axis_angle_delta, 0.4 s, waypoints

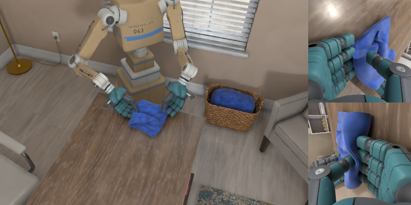R 637 -328 820, 70 48 -54, -43 -31 -84, 0, tips 0 -19 177, 43 5 183, 14 5 183, -14 5 183, -43 5 183. L 720 -152 826, 22 -67 -71, 23 -67 70, 20, tips 0 25 180, 43 -21 183, 14 -21 183, -14 -21 183, -43 -21 183. Camera 1728 -751 2145, -61 31 -73, 45 89 0

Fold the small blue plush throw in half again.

right position: 0.0 0.0 0.0; rotation: 0.94 0.27 -0.22 0.1; thumb: 0.0 1.7 -0.6; index: 0.0 -0.9 -0.4; middle: 0.0 -0.9 -0.4; ring: 0.0 -0.9 -0.4; little: 0.0 -0.9 -0.4
left position: 0.3 -0.6 -0.3; rotation: -0.40 -0.88 0.26 0.1; gripper: 0.6; thumb: 0.0 -0.7 0.0; index: 0.0 0.8 0.0; middle: 0.0 0.8 0.0; ring: 0.0 0.8 0.0; little: 0.0 0.8 0.0
